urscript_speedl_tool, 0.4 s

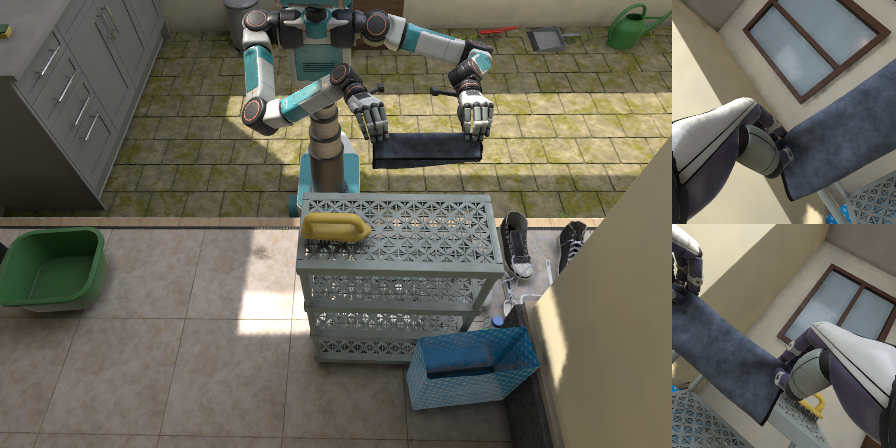R 95 820 826, 28 56 -78, 19 -83 -53, 2, tips 16 43 118, 22 60 122, 4 60 121, -12 56 120, -27 58 108. L 310 820 818, -3 56 -83, 2 83 56, 2, tips 16 -42 118, 22 -59 122, 4 -58 122, -13 -55 120, -28 -56 107. Camera 1580, -2 82 57, 100 3 0

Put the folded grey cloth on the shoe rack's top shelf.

speedl(in_tool([-0.064, 0.181, 0.110, -0.15, 0.00, 0.00]), a=5) # right
rq_move(255) # right
set_thumb([0.000, 0.000, 0.000]) # right
set_index([0.000, 0.000, 0.000]) # right
set_middle([0.000, 0.000, 0.000]) # right
set_ring([0.000, 0.000, 0.000]) # right
set_little([0.000, 0.000, 0.000]) # right
speedl(in_tool([-0.011, -0.187, 0.116, 0.14, 0.00, 0.00]), a=5) # left
rq_move(255) # left
set_thumb([0.000, 0.000, 0.000]) # left
set_index([0.000, 0.000, 0.000]) # left
set_middle([0.000, 0.000, 0.000]) # left
set_ring([0.000, 0.000, 0.000]) # left
set_little([0.000, 0.000, 0.000]) # left
